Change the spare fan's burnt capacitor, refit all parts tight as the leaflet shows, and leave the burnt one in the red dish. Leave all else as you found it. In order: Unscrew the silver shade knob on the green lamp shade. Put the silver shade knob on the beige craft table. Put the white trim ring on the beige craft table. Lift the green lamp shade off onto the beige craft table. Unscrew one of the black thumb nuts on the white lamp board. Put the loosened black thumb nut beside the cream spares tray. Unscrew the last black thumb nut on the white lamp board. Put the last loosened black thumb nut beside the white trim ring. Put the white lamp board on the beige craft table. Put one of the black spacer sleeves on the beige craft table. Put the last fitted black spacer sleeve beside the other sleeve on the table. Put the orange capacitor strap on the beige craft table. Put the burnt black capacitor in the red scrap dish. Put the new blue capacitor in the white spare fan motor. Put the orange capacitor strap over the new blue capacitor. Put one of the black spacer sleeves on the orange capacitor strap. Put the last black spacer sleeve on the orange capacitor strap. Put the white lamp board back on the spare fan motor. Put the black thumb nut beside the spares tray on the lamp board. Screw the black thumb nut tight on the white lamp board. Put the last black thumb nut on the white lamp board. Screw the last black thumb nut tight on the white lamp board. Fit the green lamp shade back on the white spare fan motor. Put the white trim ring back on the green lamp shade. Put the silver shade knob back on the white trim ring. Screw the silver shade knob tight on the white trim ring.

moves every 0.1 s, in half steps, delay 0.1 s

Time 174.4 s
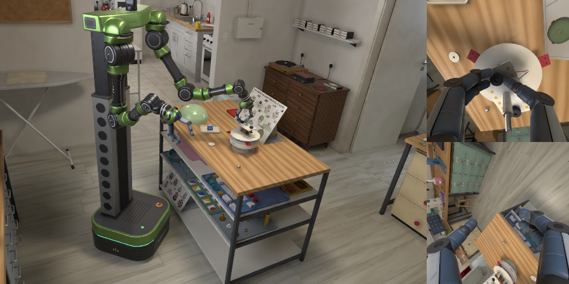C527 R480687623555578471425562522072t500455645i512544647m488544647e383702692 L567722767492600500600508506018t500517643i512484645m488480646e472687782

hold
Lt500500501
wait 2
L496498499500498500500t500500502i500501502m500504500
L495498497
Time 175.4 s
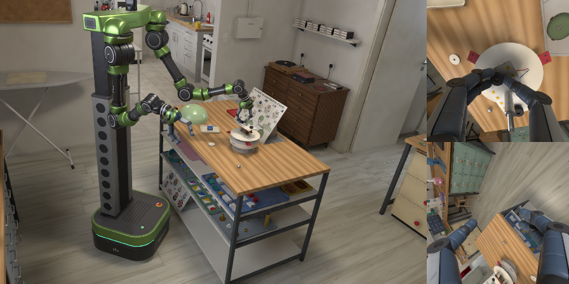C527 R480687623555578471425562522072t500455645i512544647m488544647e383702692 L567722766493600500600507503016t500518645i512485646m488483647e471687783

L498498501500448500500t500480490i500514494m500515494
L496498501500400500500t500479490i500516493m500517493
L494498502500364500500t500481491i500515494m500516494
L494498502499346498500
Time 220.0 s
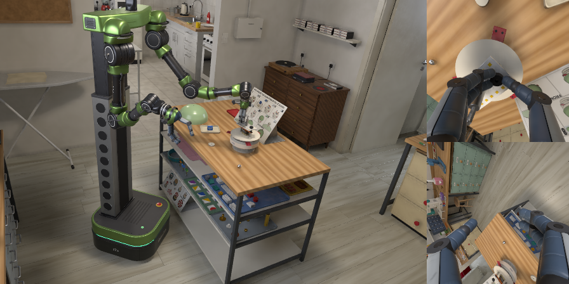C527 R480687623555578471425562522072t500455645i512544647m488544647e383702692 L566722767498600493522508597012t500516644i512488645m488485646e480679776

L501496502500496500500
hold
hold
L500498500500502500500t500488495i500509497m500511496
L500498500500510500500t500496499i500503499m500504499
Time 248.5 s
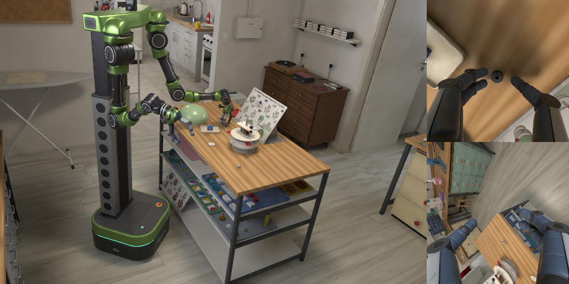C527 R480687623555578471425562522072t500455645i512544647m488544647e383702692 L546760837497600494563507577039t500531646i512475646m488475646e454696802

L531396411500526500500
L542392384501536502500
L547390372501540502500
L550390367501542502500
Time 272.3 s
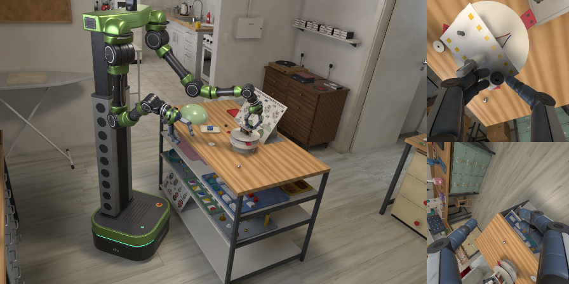C527 R480687623555578471425562522072t500455645i512544647m488544647e383702692 L580722748493600501599507491026t500522645i512479646m488479646e484676774

L498498501500498500500
L496498501500496500500t500496500i500504500m500504500
Lt500501500i500499500m500500501
L496498501500496500500t500491497i500506498m500507498
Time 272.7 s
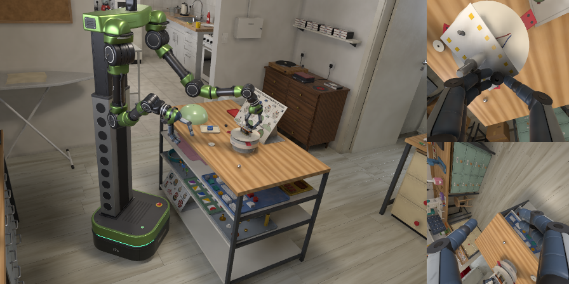C527 R480687623555578471425562522072t500455645i512544647m488544647e383702692 L580722748493600501599507492018t500518645i512483646m488483646e484676774

L498498501500488500500t500480491i500514494m500515494
L499498502500452500500t500472485i500521491m500521490
L497498503500410500500t500475487i500518493m500518492
L495498503500376500500t500477488m500518492
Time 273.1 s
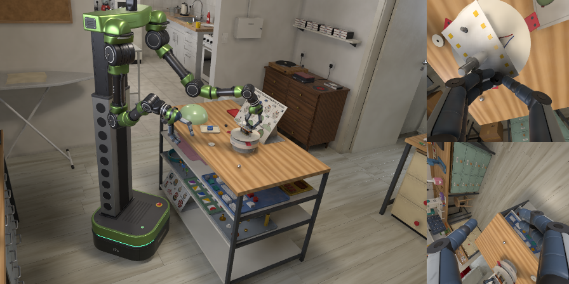C527 R480687623555578471425562522072t500455645i512544647m488544647e383702692 L580722748493600500600507505012t500515644i512486645m488486645e484675773

L495496503500360500500t500478489i500517493
L495496503502354499500i500516493
L494496502502352499500i500515494m500517493
L494496502502350499500t500478490
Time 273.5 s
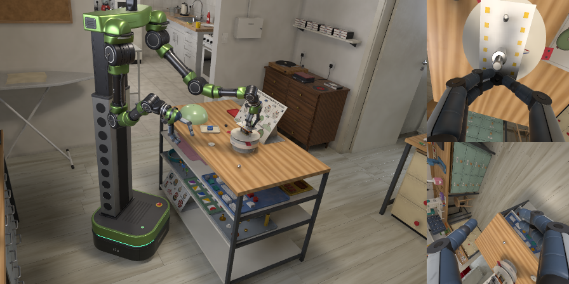C527 R480687623555578471425562522072t500455645i512544647m488544647e383702692 L580722748494600494571509570012t500515644i512486645m488486645e488670769

L494496502504358499500t500479490
L494496502504396499500
L494496502504440499500
hold
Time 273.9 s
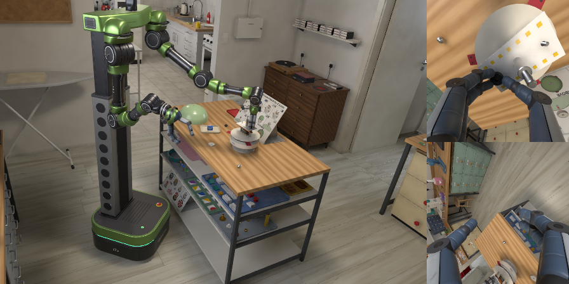C527 R480687623555578471425562522072t500455645i512544647m488544647e383702692 L580722749500600492510508599012t500515644i512486645m488486645e497657765

Lt500480491m500516494
hold
hold
Lt500485494i500511496m500512495
L498498501500510500500t500495498i500504499m500504499
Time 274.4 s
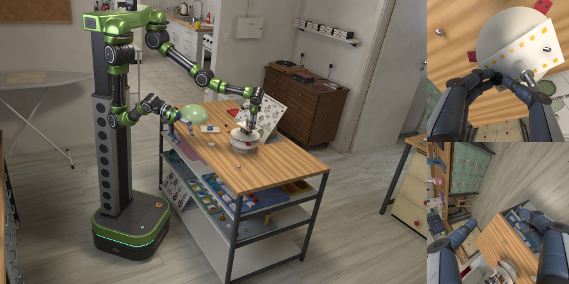C527 R480687623555578471425562522072t500455645i512544647m488544647e383702692 L580722749500600493503507600012t500515644i512486645m488486646e498654765

L498498501500548500500t500501500i500499500m500499500
L500498500500592500500t500502500i500498500m500498500
L500498500500624500500t500502500i500497500m500496500
L498498501500640500500
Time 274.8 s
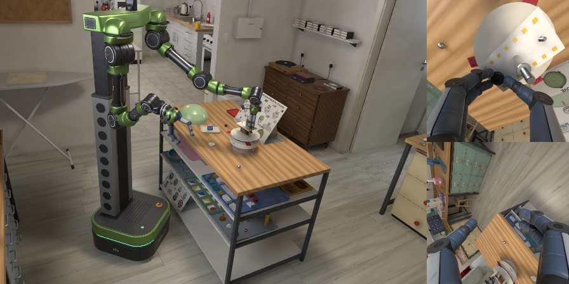C527 R480687623555578471425562522072t500455645i512544647m488544647e383702692 L580722748498600493531508595017t500519644i512484646m488484646e495659765

L498498501501646498500
L499498502501648498500t500500499
L499498502501648498500
L501498502501642496500
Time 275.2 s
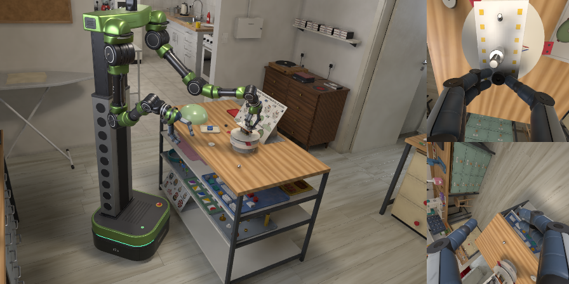C527 R480687623555578471425562522072t500455645i512544647m488544647e383702692 L580722748492600497589508545021t500520644i512482646m488482646e487671770

L501498502499604496500
L501496502499560496500t500499500
L501496502
Li500498500m500498500
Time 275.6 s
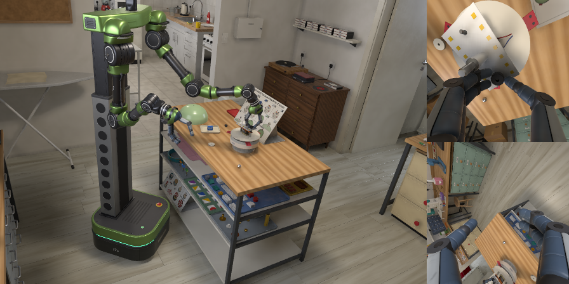C527 R480687623555578471425562522072t500455645i512544647m488544647e383702692 L580722748493600501599507492021t500520644i512482646m488482646e484675774

Lt500501501i500497500
Lt500502501m500497500
Lt500499502i500502501m500503501
Lt500498501
L496500501500498500500t500497501m500504500
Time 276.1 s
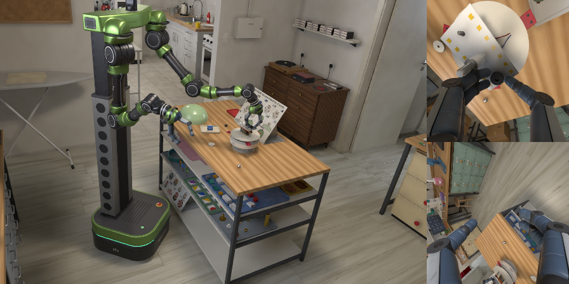C527 R480687623555578471425562522072t500455645i512544647m488544647e383702692 L580722748493600501599507491022t500520645i512481646m488480647e484676774

L496498501500496500500t500499500i500501500m500501500
Lt500492498i500505499m500506498
L496498501500496500500t500485494i500511496m500512496
L496498501500488500500t500479490i500516494m500517493
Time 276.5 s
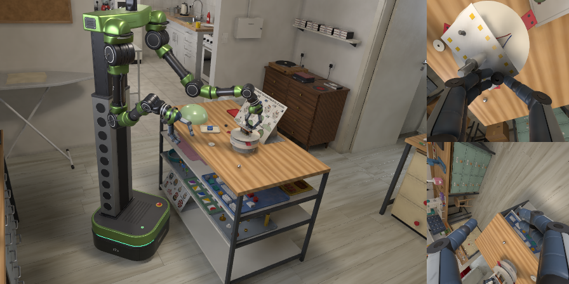C527 R480687623555578471425562522072t500455645i512544647m488544647e383702692 L580722748493600501599507492016t500517645i512484646m488484646e484676774

L497498503500452500500t500481491i500513495m500514494
L495498503500410500500t500483493m500513495
L495498503500376500500i500511496
L495498503500360500500t500484493i500510496
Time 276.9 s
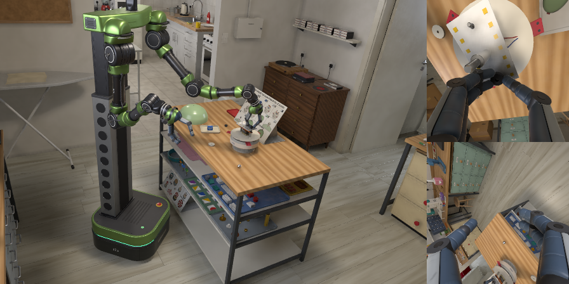C527 R480687623555578471425562522072t500455645i512544647m488544647e383702692 L580722748493600498598508520013t500516645i512486646m488486646e484675773

L495498503502354499500m500511496
L495498503502352499500t500485494
L495498503502350499500i500509497
L494496502504358499500
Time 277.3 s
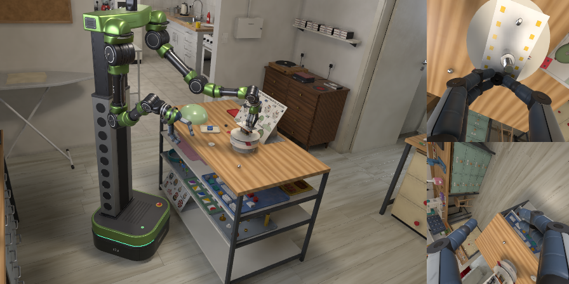C527 R480687623555578471425562522072t500455645i512544647m488544647e383702692 L580722749496600493555509583013t500516645i512486646m488486646e490668768

L495496503504396501500
L495496503504440501500
hold
hold
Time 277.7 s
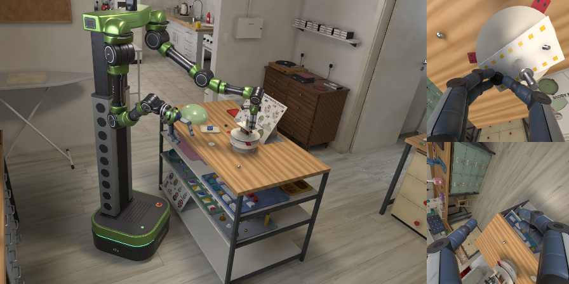C527 R480687623555578471425562522072t500455645i512544647m488544647e383702692 L580722749500600493505507600013t500516645i512486646m488486646e498655765

L496498501500496500500m500511496
Lt500486494
Lt500486495
Li500509497
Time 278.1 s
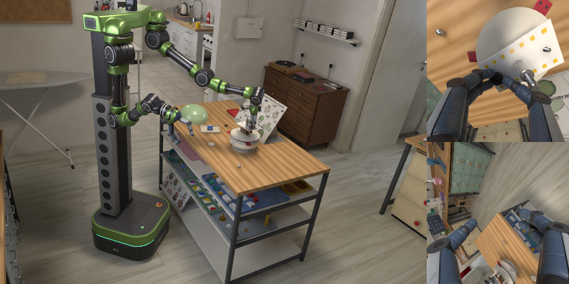C527 R480687623555578471425562522072t500455645i512544647m488544647e383702692 L580722749500600493503507600013t500516645i512486646m488486646e498654764

Lt500490496i500507497m500508497
L496498501500502500500t500496499i500502499m500503499
L498498501500512500500t500501500i500499500m500499500
L498498501500548500500t500502500i500498500m500498500
L500498500500590500500t500503500i500497500m500497500
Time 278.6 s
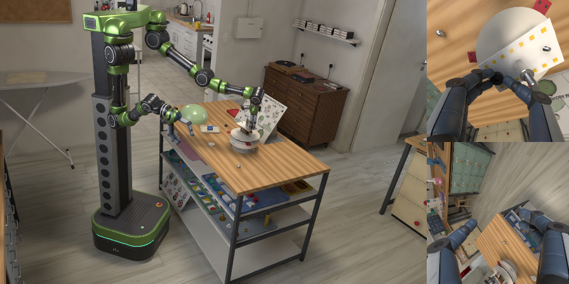C527 R480687623555578471425562522072t500455645i512544647m488544647e383702692 L580722749499600493506507600016t500518645i512485646m488485646e498654764

L498500501500624500500t500503500i500496500m500496500
L499498502499640498500i500497500
L499498502499646498500
L499498502501648498500t500501499
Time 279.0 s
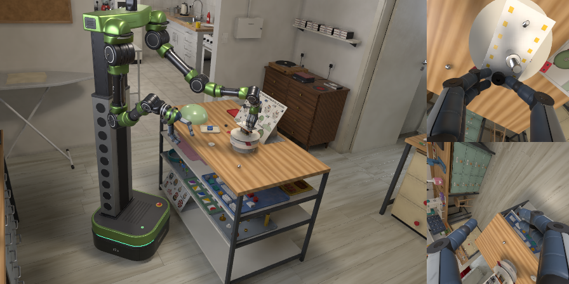C527 R480687623555578471425562522072t500455645i512544647m488544647e383702692 L580722748494600494564508576023t500521645i512481646m488481646e491665767

L499498502501650498500t500500499i500499500m500499500
L501498502501642496500m500499500
L502498501499604496500
hold
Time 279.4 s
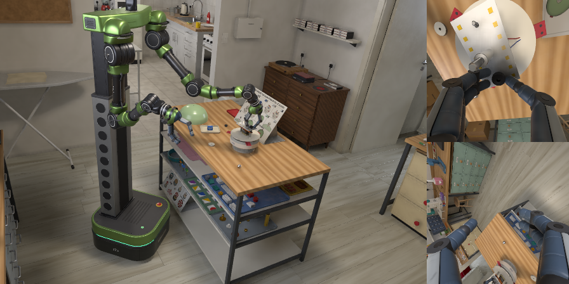C527 R480687623555578471425562522072t500455645i512544647m488544647e383702692 L580722748492600500599508508024t500521644i512480646m488480646e485674772

Lt500500501i500499500m500499500
L499498502499508498500t500501501
Li500499500
Lm500499500
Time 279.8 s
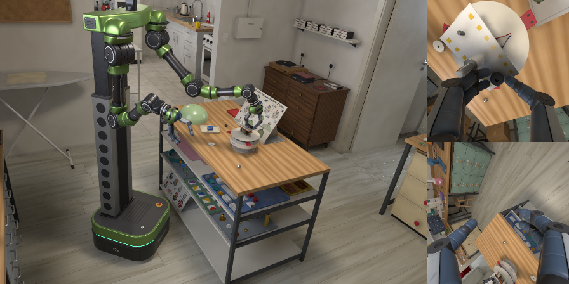C527 R480687623555578471425562522072t500455645i512544647m488544647e383702692 L580722748493600501599507491025t500522645i512479646m488479646e484675774

hold
Lt500497500i500503500m500504500
Lt500496500i500504500
L496498501500498500500t500496500m500505500
L496498501500496500500t500496500i500504500m500504500
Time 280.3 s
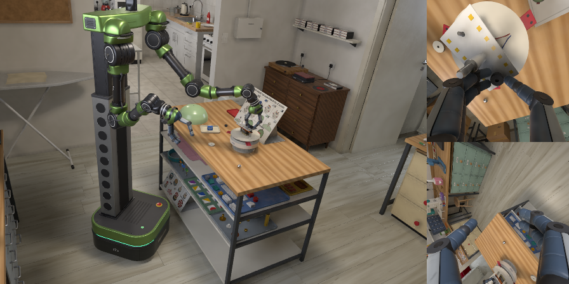C527 R480687623555578471425562522072t500455645i512544647m488544647e383702692 L580722748493600501599507491020t500519645i512482646m488482646e484676774

Lt500497499i500502499m500502499
L498498501500496500500t500487495i500509497m500510497
L498498501500488500500t500479490i500515494m500516493
L496496501500452500500t500478489i500515494m500517493
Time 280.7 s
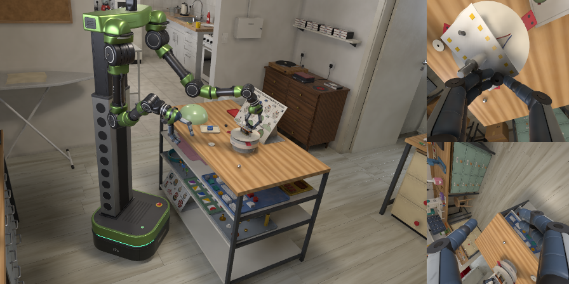C527 R480687623555578471425562522072t500455645i512544647m488544647e383702692 L580722748493600501600507493014t500517645i512486645m488485646e484676774

L494496502500410500500
L494496502500376500500
L494496502500360500500t500480491i500512495m500515494
L494496502500354500500t500481491
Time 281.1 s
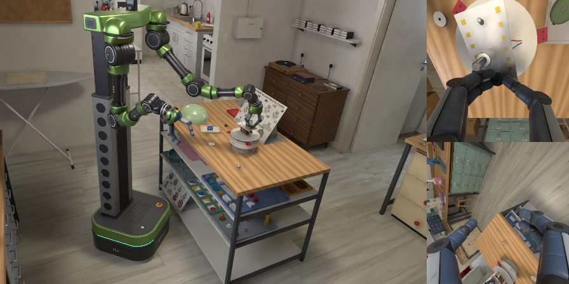C527 R480687623555578471425562522072t500455645i512544647m488544647e383702692 L580722748493600497592508538012t500516644i512487645m488485646e485674772

L494496502502352499500m500514494
L494496502502352499500
L494494502504358499500
L496494501504396499500
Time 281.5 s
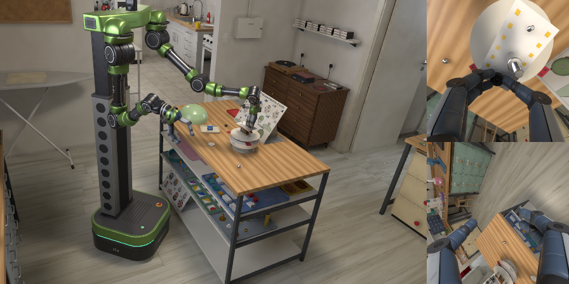C527 R480687623555578471425562522072t500455645i512544647m488544647e383702692 L580722749497600492538509592012t500516644i512487645m488485646e492664767

L496494501504438499500
hold
hold
hold
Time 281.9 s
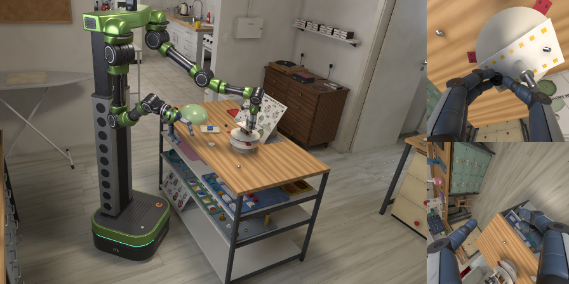C527 R480687623555578471425562522072t500455645i512544647m488544647e383702692 L580722749500600493503507600012t500516644i512487645m488485646e498655765

hold
L498496501500502500500t500486494i500509496m500511496
L498496501500510500500t500495498i500503499m500504499
L500496500500546500500t500501500i500499500m500499500
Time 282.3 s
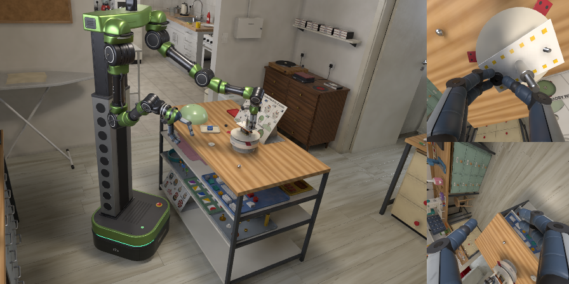C527 R480687623555578471425562522072t500455645i512544647m488544647e383702692 L580722749500600493503507600013t500516644i512486645m488485646e498654764

L500496500500586500500t500502500i500498500m500498500
L500496500500618500500t500503500i500497500m500497500
L498498501500634500500m500497500
L499498502499638498500
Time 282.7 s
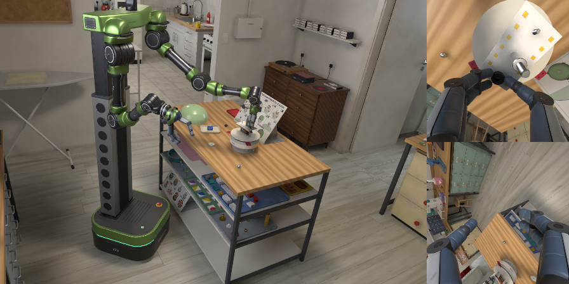C527 R480687623555578471425562522072t500455645i512544647m488544647e383702692 L580722748496600493546508589019t500520644i512483645m488483646e494662766

L499498502501640498500
L499498502501640498500
L499498502501636498500
L501498502499606496500
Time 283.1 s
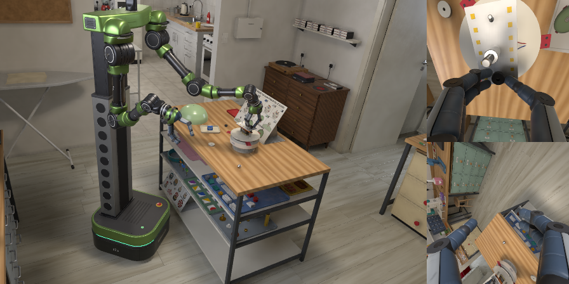C527 R480687623555578471425562522072t500455645i512544647m488544647e383702692 L580722748492600498594508533021t500521644i512483645m488481646e486672770

L501498502499572496500
L501498502499540498500
Li500498500m500498500
L498498501t500501501i500497501
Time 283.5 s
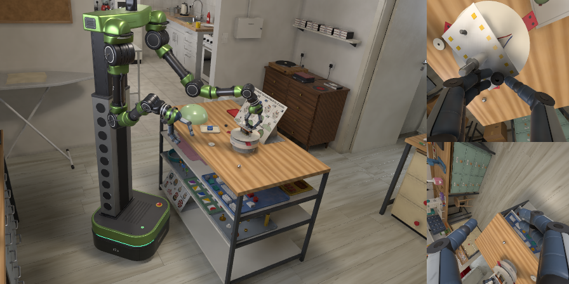C527 R480687623555578471425562522072t500455645i512544647m488544647e383702692 L580722748493600501600507493021t500520644i512483645m488481646e484675774

Lt500502501i500496501
Lm500498501
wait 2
Lt500496500i500504500m500505500
hold
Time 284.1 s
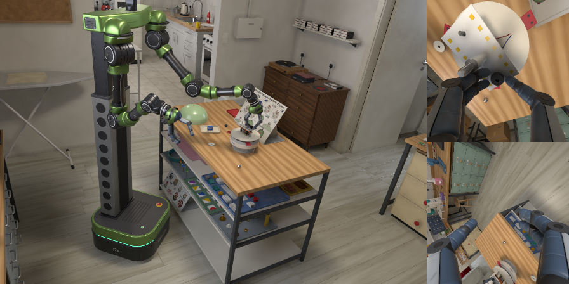C527 R480687623555578471425562522072t500455645i512544647m488544647e383702692 L580722748493600501599507491026t500522645i512479646m488478647e484676774

L498498501498498501500t500496500m500506499
Lt500496500i500504500m500504500
L498498501500496500500t500494498i500504499m500505498
L498498501499488498500t500485493i500510496m500511495
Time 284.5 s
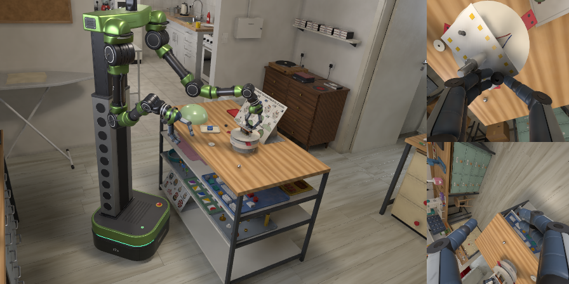C527 R480687623555578471425562522072t500455645i512544647m488544647e383702692 L580722748493600500599507492017t500518646i512484646m488484647e484675774

L496498501500452500500t500485493i500510496m500512495
L497498503500410500500t500485494i500510497m500512496
L495496503500378500500t500483493i500512496m500514495
L495496503500360500500t500480491i500514495m500516494
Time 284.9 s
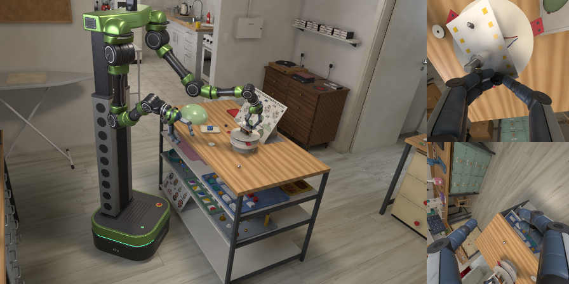C527 R480687623555578471425562522072t500455645i512544647m488544647e383702692 L580722748492600498598508520013t500516644i512486645m488486646e484675773

L495498503502354499500t500479490i500514494m500516493
L497498503502352499500t500480491i500513495m500515494
L496496501502350499500t500481491i500512495m500514494
L496496501504358499500t500482492
